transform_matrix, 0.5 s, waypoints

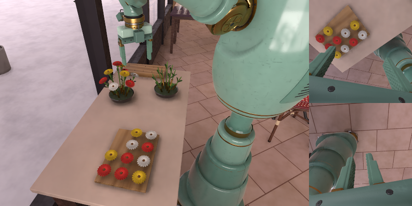R 274 -298 1004, 0 0 -100, 14 -99 0, 22. L 226 417 1239, 0 -1 -100, 0 -100 1, 90. Base. Camera -379 645 1551, 69 -34 -63, -45 -89 0
right matrix: 0.991 0.136 0.003 0.274 0.136 -0.991 0.003 -0.298 0.003 -0.002 -1.000 1.004; gripper: 0.022
left matrix: 1.000 0.002 -0.002 0.226 0.002 -1.000 -0.006 0.417 -0.002 0.006 -1.000 1.239; gripper: 0.090
base: 0.000 0.000 0.000

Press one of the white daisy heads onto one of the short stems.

right matrix: 0.991 0.136 0.003 0.274 0.136 -0.991 0.002 -0.298 0.003 -0.001 -1.000 1.004
left matrix: 1.000 0.002 -0.001 0.172 0.002 -1.000 -0.004 0.439 -0.001 0.004 -1.000 1.131; gripper: 0.083
